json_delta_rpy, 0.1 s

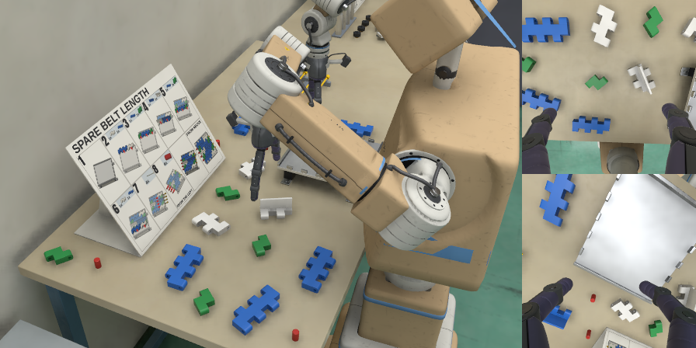R 332 -316 1028, 0 0 -100, -38 92 1, 83, tips 0 -53 146, 0 46 147. L 344 39 1051, 0 0 -100, 0 -100 0, 126, tips 0 75 146, 0 -74 147. Base. Camera 20 990 1830, 26 -75 -61, -94 -33 0

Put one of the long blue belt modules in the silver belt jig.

{"right": {"position": {"x": -1.2, "y": -11.5, "z": -8.3}, "rotation": {"roll": 0.2, "pitch": 0.2, "yaw": 3.7}, "grip": 0.57, "thumb": {"thumb_x": 0.0, "thumb_y": 2.6, "thumb_z": -0.1}}}
